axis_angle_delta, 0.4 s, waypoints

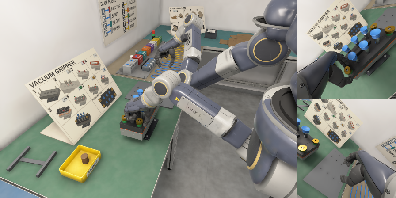R 468 -454 1003, 0 0 -100, 98 18 0, 37, tips 15 21 124, 24 73 125, 6 73 126, -10 41 66, -22 39 60. L 439 -78 930, -1 0 -100, -99 15 1, 37, tips 15 -21 125, 24 -73 126, 7 -72 125, -9 -40 66, -21 -39 59. Base. Camera 194 401 1411, 32 -75 -57, -92 -40 0

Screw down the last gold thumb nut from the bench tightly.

right position: 0.0 0.0 0.0; gripper: 3.7; thumb: 0.0 -0.1 0.0; index: 0.0 0.0 -0.1; middle: 0.0 0.0 0.0; ring: 0.0 0.0 0.0; little: 0.1 0.0 0.0
left position: -0.1 -0.1 0.0; rotation: 0.00 0.00 1.00 39.9; gripper: 3.6; thumb: 0.0 0.0 0.0; index: 0.0 0.1 0.0; middle: 0.0 0.0 0.0; ring: 0.0 0.0 -0.1; little: 0.0 0.0 0.0
base: 0.0 0.0 0.0
